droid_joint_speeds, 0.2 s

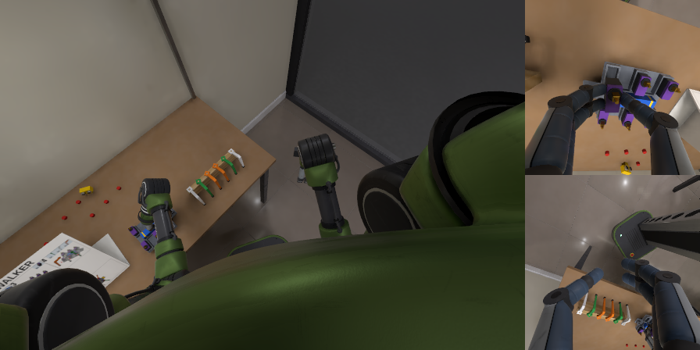R joints 0 -23 144 -16 -91 -158, 316 -247 319, -13 2 -99, -88 45 12, 25, tips 0 -22 146, 12 21 147, -12 21 147. L joints 5 -6 91 -41 -106 -62, 372 331 109, -1 10 -99, -60 80 9, 16, tips 0 17 145, 12 -16 146, -12 -16 146. Torso joints 845. Base. Camera 86 -18 1006, 36 -12 -93, -32 -95 0

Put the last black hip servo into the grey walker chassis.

[0.00, 0.00, 0.00, 0.00, 0.00, 0.00, 0.80, 0.000, 0.000, 0.000, 0.000, 0.000, 0.000, 0.000, 0.000, 0.000, -0.09, 0.06, -0.26, -0.14, 0.13, -0.11, 0.99, 0.000, 0.000, 0.000, 0.000, 0.000, 0.000, 0.000, 0.000, 0.000, 0.000, 0.000, 0.000, 0.00]
